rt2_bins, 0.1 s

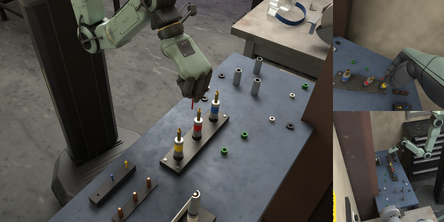R 539 82 204, 4 -1 -100, 100 -3 4, 0, tips 20 44 148, 22 65 150, 8 54 76, -14 51 67. Base. Camera 1004 -349 767, -57 42 -70, 60 80 0

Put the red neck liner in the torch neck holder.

0 128 135 126 128 127 127 255 128 128 128 128 128 128 128 128 128 128 128 128 128 128 128
